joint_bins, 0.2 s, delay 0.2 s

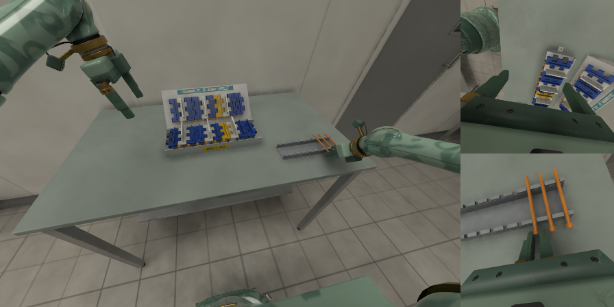R joints 70 84 -84 95 84 -40 30, 516 -521 877, 57 1 -82, 0 -100 0, 11. L joints 105 22 -70 53 140 -133 -7, 617 175 1128, 0 -21 -98, 100 0 1, 110. Torso joints 307. Base. Head -11 46. Camera 158 -16 1344, 68 -14 -72, -20 -98 0

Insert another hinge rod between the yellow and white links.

133 133 133 136 133 115 132 1 128 128 128 129 128 128 128 255 128 128 128 128 128 128
